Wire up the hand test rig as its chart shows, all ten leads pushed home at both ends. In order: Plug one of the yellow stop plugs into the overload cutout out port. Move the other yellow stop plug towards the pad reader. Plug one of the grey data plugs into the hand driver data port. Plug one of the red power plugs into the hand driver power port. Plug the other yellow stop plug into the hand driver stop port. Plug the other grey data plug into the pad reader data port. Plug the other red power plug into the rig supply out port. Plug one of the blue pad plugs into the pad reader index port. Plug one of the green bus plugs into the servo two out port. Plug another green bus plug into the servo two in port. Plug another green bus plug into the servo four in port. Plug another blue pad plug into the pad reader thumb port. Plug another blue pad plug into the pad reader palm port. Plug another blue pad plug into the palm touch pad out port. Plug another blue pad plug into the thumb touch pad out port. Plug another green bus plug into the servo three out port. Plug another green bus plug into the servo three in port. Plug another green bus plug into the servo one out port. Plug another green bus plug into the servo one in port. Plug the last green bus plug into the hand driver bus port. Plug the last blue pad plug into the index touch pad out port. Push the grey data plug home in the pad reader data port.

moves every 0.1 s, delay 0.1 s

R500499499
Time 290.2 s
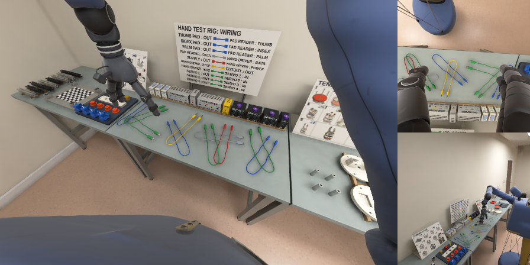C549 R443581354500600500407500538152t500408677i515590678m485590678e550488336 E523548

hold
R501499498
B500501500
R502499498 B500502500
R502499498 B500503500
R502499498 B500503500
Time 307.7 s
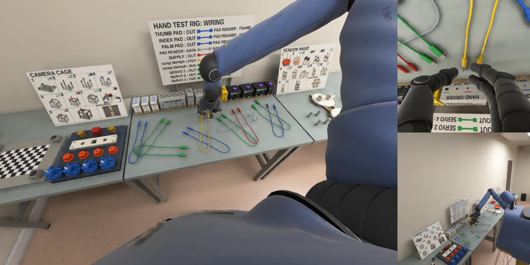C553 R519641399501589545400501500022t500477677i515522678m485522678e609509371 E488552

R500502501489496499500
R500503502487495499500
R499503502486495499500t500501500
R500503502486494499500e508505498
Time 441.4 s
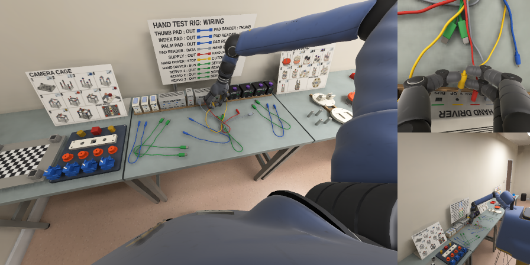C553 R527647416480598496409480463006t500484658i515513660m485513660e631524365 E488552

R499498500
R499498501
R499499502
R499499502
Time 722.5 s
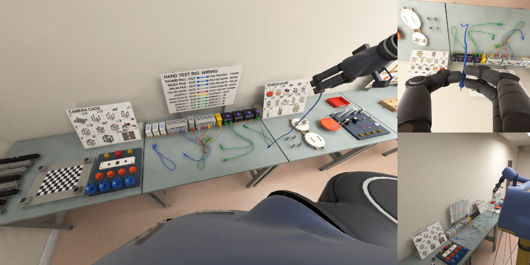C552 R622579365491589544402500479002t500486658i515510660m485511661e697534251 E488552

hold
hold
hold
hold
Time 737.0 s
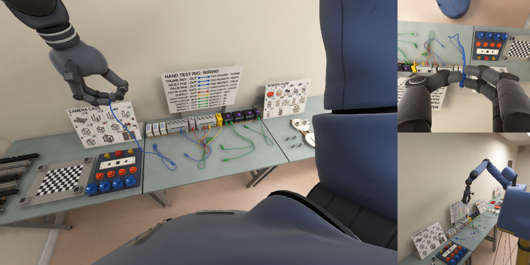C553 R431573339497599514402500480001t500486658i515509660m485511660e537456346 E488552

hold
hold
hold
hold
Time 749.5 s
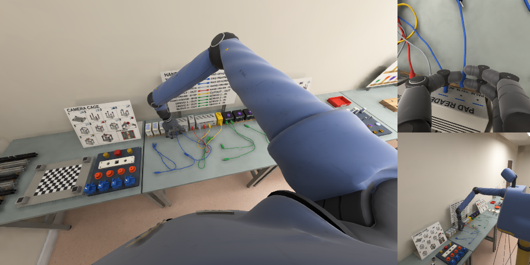C553 R461708403518598501406518470001t500486658i515509660m485511660e528554384 E488552

R499500503
hold
hold
hold
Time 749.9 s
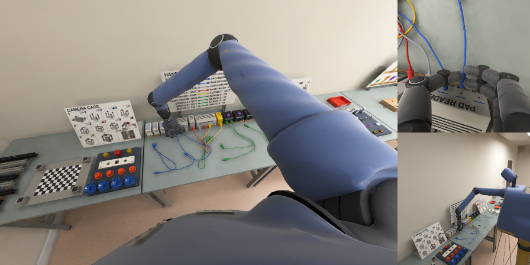C553 R460708404518598502406518470001t500486658i515509660m485511660e527555383 E488552

hold
hold
hold
hold
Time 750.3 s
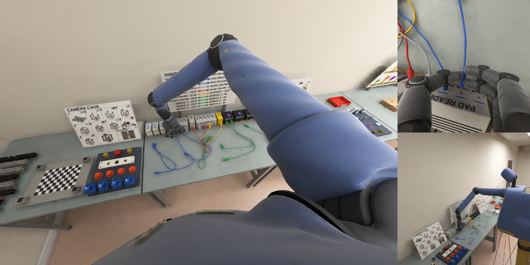C553 R460708404518598502406518470001t500486658i515509660m485511660e528555383 E488552

hold
hold
hold
hold
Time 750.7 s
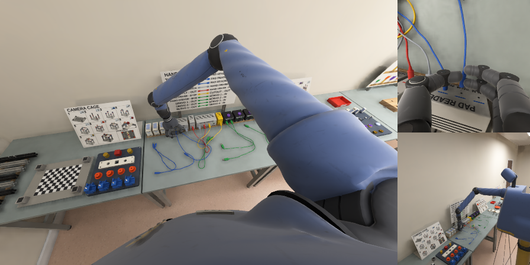C553 R460708404518598502406518470001t500486658i515509660m485511660e528555383 E488552

hold
hold
hold
hold
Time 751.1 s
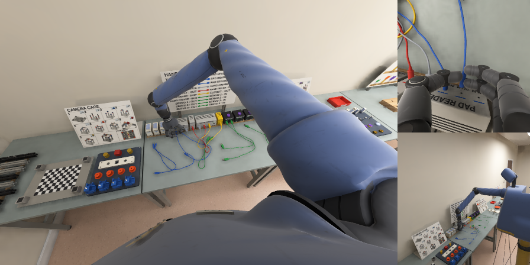C553 R460708404518598502406518470001t500486658i515509660m485511660e528555383 E488552

hold
hold
R498499500
R497499501
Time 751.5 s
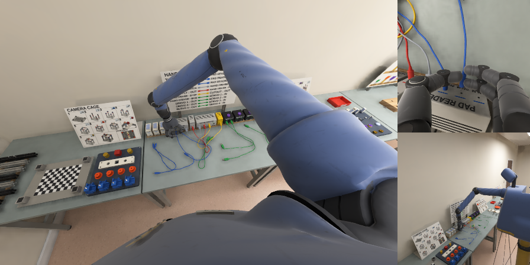C553 R460708404518598502406518470001t500486658i515509660m485511660e528555383 E488552

hold
R499499500
R499499500
hold
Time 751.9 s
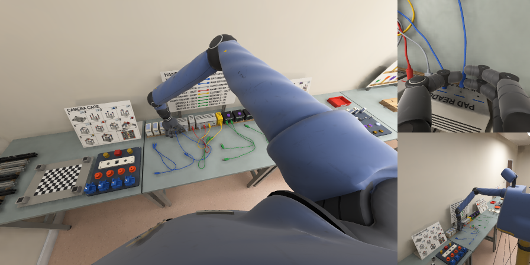C553 R460708405518598502406518470001t500486658i515509660m485511660e527555383 E488552

hold
hold
hold
hold
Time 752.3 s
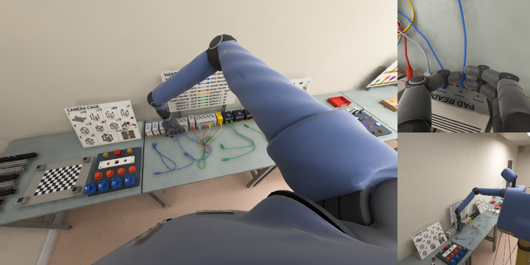C553 R460708405518598502406518470001t500486658i515509660m485511660e527555383 E488552

hold
hold
hold
hold
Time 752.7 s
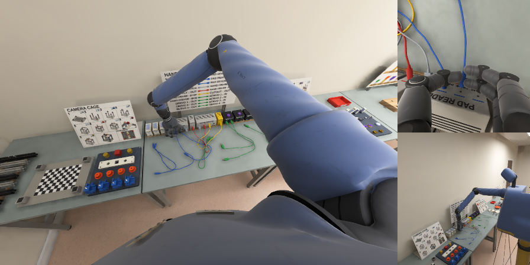C553 R460708405518598502406518470001t500486658i515509660m485511660e527555383 E488552

hold
hold
hold
hold
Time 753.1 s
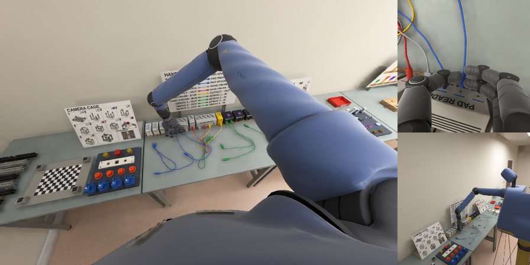C553 R460708405518598502406518470001t500486658i515509660m485511660e527555383 E488552

hold
hold
hold
R500499500
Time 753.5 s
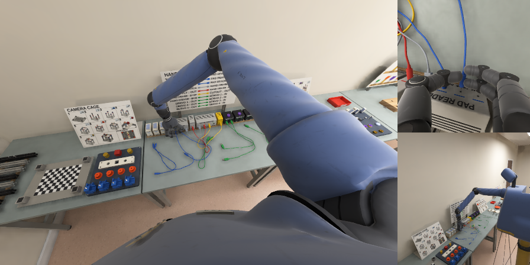C553 R460708405518598502406518470001t500486658i515509660m485511660e527555383 E488552

R500499501
R499498501
hold
R499498500e500507500
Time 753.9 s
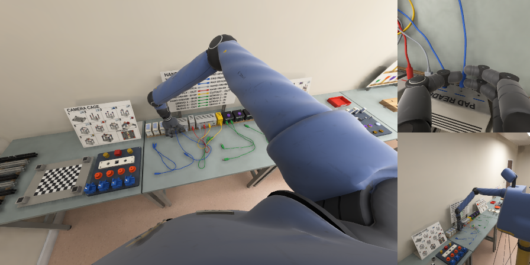C553 R460708406518598502406518470001t500486658i515509660m485511660e527555383 E488552

R499499501e503511500
R499499502e503512500
hold
R499498502e500507500
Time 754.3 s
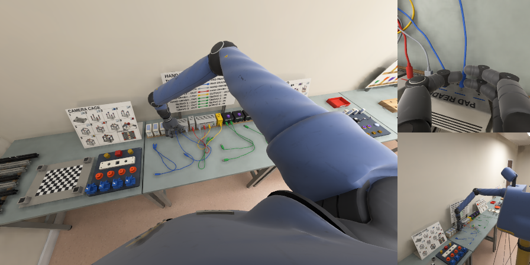C553 R460711407518598502406518470001t500486658i515509660m485511660e528560384 E488552

R498498503
R499498499
hold
hold
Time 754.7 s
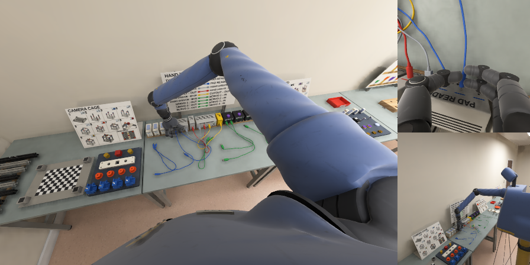C553 R459710407518598502406518470001t500486658i515509660m485511660e529561384 E488552

hold
R500498499
hold
hold
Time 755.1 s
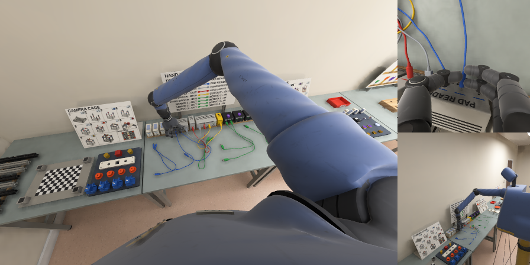C553 R460710407518598502406518470001t500486658i515509660m485511660e529561384 E488552

hold
Rt500512493i500491495m500489494
Rt500514492i500490494m500488493
R499498499
R499498500m500487493
R498498501
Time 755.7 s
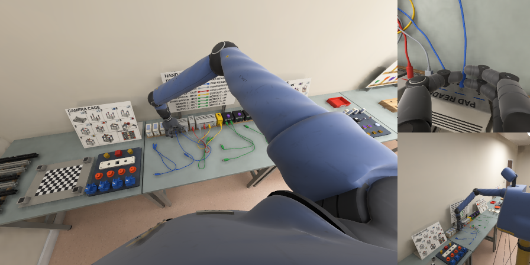C553 R460710407518598502406518470001t500487659i515509660m485511661e529561384 E488552

R498499502
R498499503
hold
R498499504
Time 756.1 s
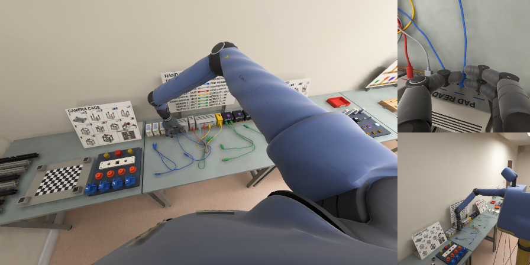C553 R459710407518598502406518470001t500487659i515509660m485511661e529561384 E488552

R498499505
hold
R498498506
R498498507
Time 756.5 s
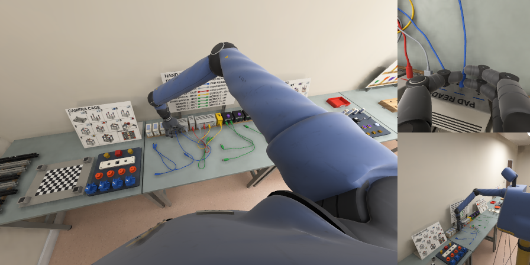C553 R459710407518598502406518470001t500487659i515509660m485510661e528561384 E488552

R498498508
R498498507
R498498507
hold
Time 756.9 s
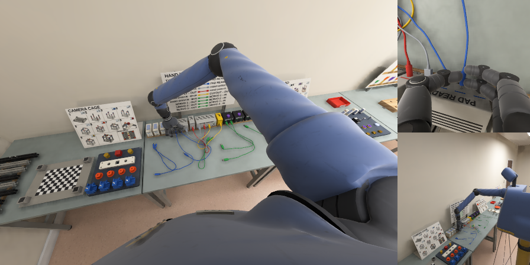C553 R459710408518598502406518470002t500486659i515510661m485511661e528561384 E488552

R498498506
R498498506
R498497507e493499498
R497498507
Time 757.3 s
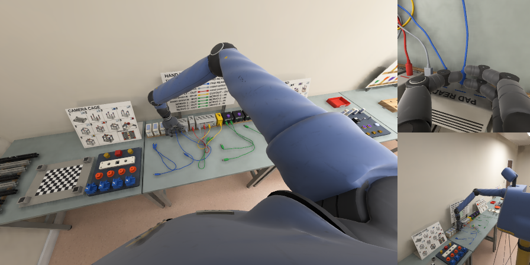C553 R459711409518598502406518470002t500486659i515510661m485511661e528562384 E488552

R497498508
R500498499500500500500
hold
hold
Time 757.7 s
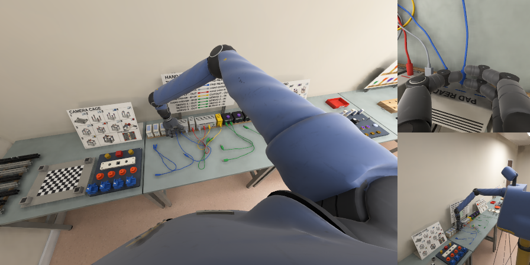C553 R459712409518598502406518470002t500486659i515510661m485511661e528563384 E488552

hold
hold
hold
R499499497
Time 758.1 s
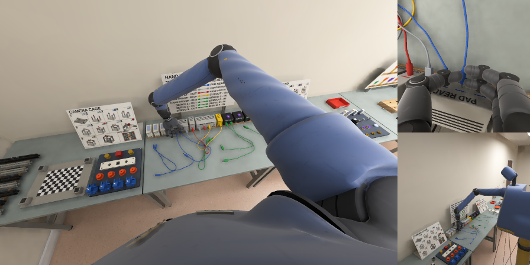C553 R459712409518598501406518470002t500486659i515510661m485511661e528563383 E488552

R499499496
R499500496t500513492i500490494m500488493
R499501497t500512492
R499501498m500489494
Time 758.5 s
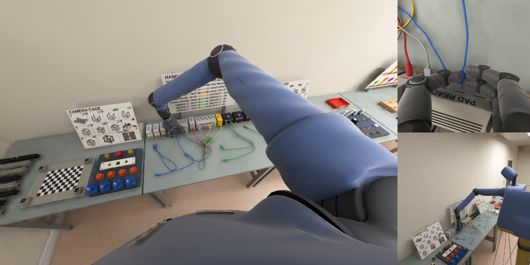C553 R459713408518598501406518470002t500486659i515510661m485511661e528563383 E488552

Rt500512493i500491495
hold
Rt500511493
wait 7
R500498500
R500498501
hold
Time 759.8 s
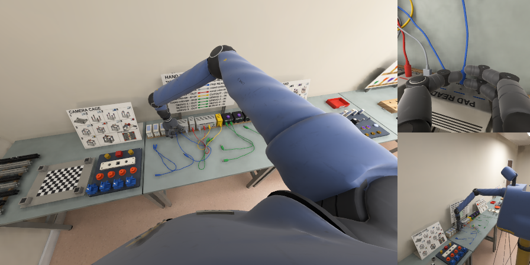C553 R459713408518598501406518470002t500486659i515510661m485511661e528563383 E488552

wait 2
R499499499
R499499500
hold
R499498500
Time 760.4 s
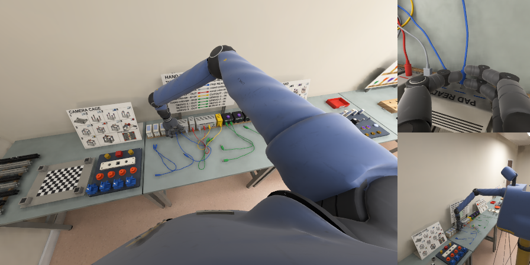C553 R459713408518598501406518470002t500486659i515510661m485511661e528564383 E488552

R499498501
hold
R499498501
R499498502
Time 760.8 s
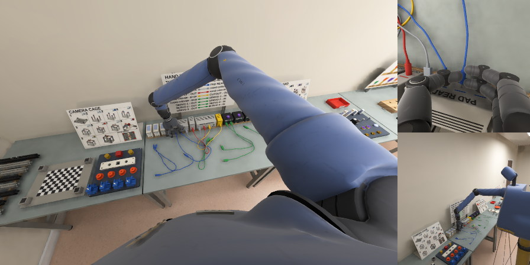C553 R459713409518598501406518470002t500486660i515510661m485511661e527564383 E488552

R499499499
hold
R500498497
hold
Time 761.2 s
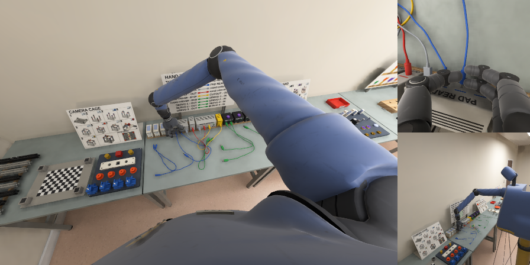C553 R459713409518598501406518470002t500486660i515510661m485511661e527564383 E488552

hold
hold
Rt500512493
R499499500t500514491i500489494m500487492
R499499501
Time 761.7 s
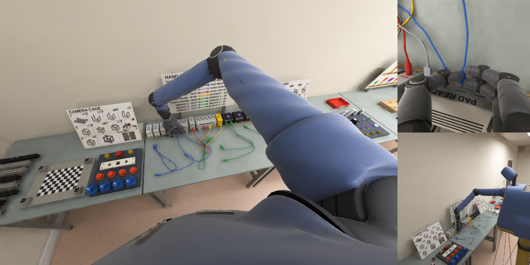C553 R459713409518598501406518470002t500486660i515510661m485511661e528564383 E488552

R499498501
R499498501
R499498502
R498498502
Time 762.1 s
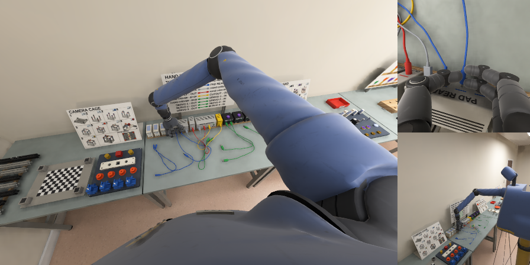C553 R459713410518598501406518470002t500486660i515510661m485511661e527564383 E488552

R498498502
hold
R499498501
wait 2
R499498499t500513492i500491495m500488493
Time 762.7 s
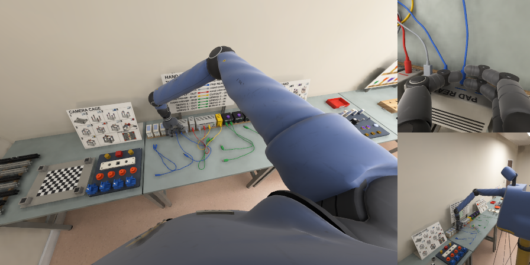C553 R459713410518598501406518470002t500486660i515510661m485511661e527564383 E488552

Rt500505497i500496498m500495497
R500498498t500499500i500501500m500501500
Rt500498500i500502500m500502500
R500498496t500497500i500503500m500503500
R500499494t500496500i500505500m500504500
R500499493i500505499m500504499
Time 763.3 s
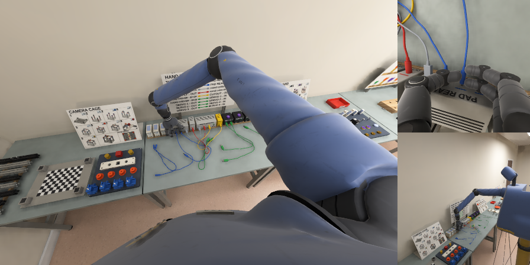C553 R459713409518598501406518470007t500483660i515512661m485513661e528564383 E488552

R500499492t500499499
Rm500501499
Rt500501499
Rt500506500i500495500m500495500
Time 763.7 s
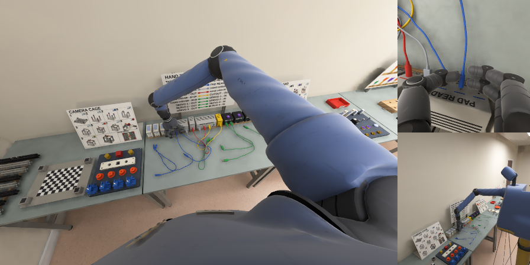C553 R459713408518598502406518470012t500482659i515516660m485516660e528564383 E488552

hold
Rt500505500i500495500m500495500
Rt500499500i500495500m500498500
Rt500499499i500495500m500499499
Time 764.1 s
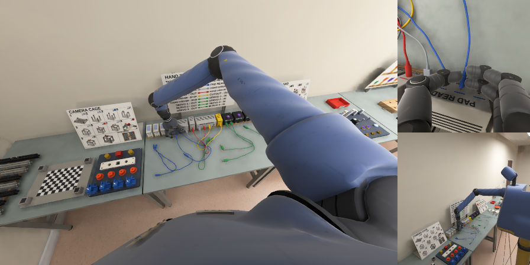C553 R459713408518598501406518470004t500486660i515512660m485513661e528564383 E488552

Rt500505496i500497498m500495497
Rt500510494i500495496m500492495
Rt500514491i500493494m500488493
hold
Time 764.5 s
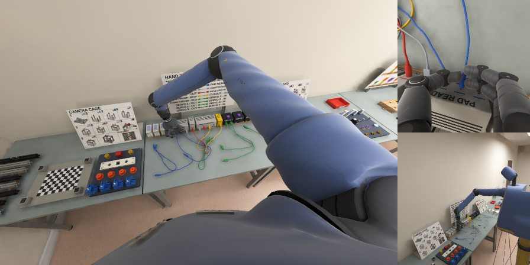C553 R459713408518598501406518470001t500486659i515507658m485513661e528564383 E488552

Rt500514492i500495498m500486493
Rm500485492
Rm500484491
Rm500483490
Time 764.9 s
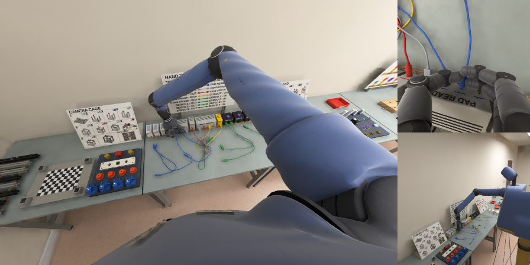C553 R459713408518598501406518470000t500488658i515502655m485514662e528564383 E488552

hold
hold
hold
hold
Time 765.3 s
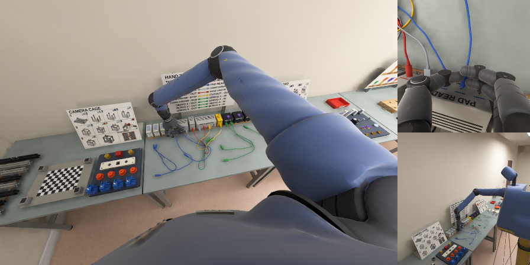C553 R459713408518598501406518470000t500488658i515501655m485514662e528564383 E488552

hold
hold
hold
hold
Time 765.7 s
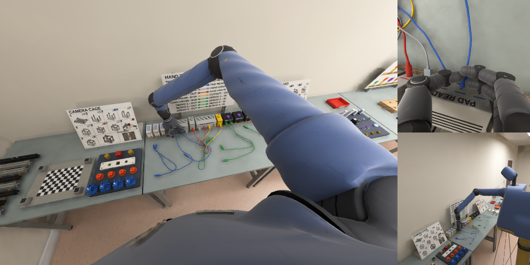C553 R459713408518598501406518470000t500488658i515501655m485514662e528564383 E488552

Rt500507496i500499499m500489494
Rt500501499i500499500m500498499
Rt500499500i500501500m500501500
Rt500497500i500503500m500503500
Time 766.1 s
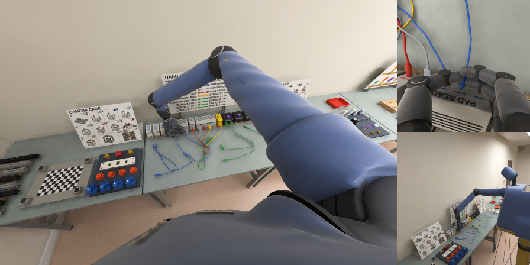C553 R459713408518598501406518470000t500488658i515501656m485514662e528564383 E488552

Rt500496500i500504500m500505500
Rm500502500
Rt500499500i500505501
Ri500507503m500498499
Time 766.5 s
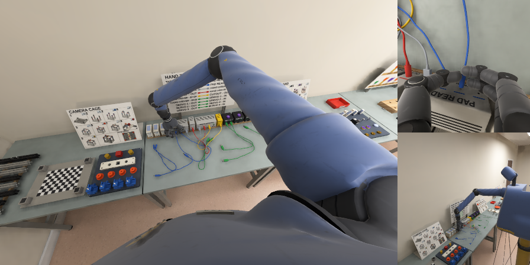C553 R459713407518598501406518470005t500484659i515505656m485517662e528564383 E488552

Rt500498500i500509503m500500499
R500499498i500508503
R501499497m500500499
R501499495
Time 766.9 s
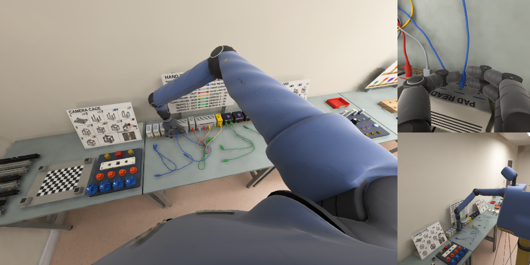C553 R459713407518598501406518470010t500482659i515514659m485517661e528564383 E488552

R501499494501502501500
R501499493503506502500
R500499494504508503500
R498500495502505502500
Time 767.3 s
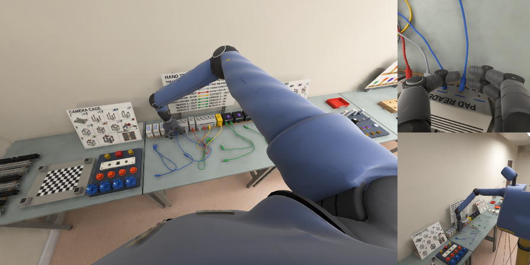C553 R460713405517599503405517475012t500482658i515516659m485516660e531564384 E488552

R497500498
hold
hold
hold
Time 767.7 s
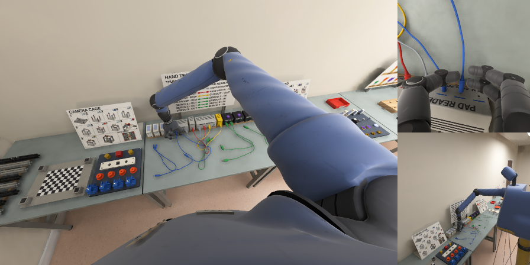C553 R459714405515599504403516479012t500482658i515516659m485516660e532565384 E488552

R497498499
R495497500
hold
R498498499
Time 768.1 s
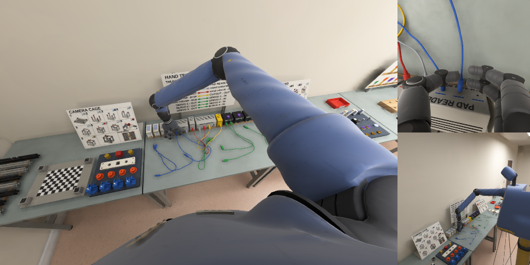C553 R458713405515599504403516479012t500482658i515516659m485516660e531565384 E488552

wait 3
R499499499
R499499500
R499499501
R498499501
